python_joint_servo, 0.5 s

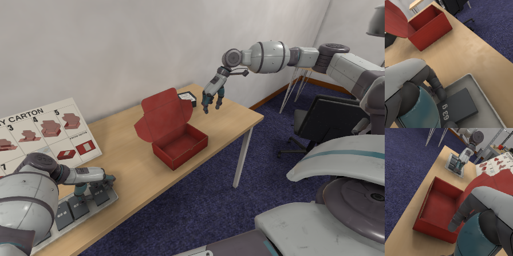R joints 118 50 -90 104 111 -59 -38, 689 -101 994, 0 0 -100, 7 100 0, 30, tips 22 23 153, 22 93 155, 9 54 93. L joints 99 68 -83 76 122 -72 -87, 693 505 826, 0 3 -100, -8 100 3, 26, tips 24 -26 134, 25 -89 135, 9 -55 88. Torso joints 421. Base. Camera 144 453 1480, 62 -48 -62, -62 -78 -1
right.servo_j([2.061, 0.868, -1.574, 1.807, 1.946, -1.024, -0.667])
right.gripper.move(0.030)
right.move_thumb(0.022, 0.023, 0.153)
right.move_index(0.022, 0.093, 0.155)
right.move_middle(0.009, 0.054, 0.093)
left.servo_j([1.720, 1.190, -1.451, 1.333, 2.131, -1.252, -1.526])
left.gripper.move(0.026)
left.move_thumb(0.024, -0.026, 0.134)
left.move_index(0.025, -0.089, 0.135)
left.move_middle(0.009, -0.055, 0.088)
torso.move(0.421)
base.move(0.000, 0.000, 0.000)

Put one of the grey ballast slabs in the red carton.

right.servo_j([2.060, 0.868, -1.575, 1.806, 1.946, -1.023, -0.668])
right.move_middle(0.009, 0.054, 0.092)
left.servo_j([1.742, 1.196, -1.463, 1.345, 2.123, -1.257, -1.511])
left.gripper.move(0.010)
left.move_thumb(0.024, -0.030, 0.132)
left.move_index(0.026, -0.083, 0.134)
left.move_middle(0.009, -0.055, 0.084)
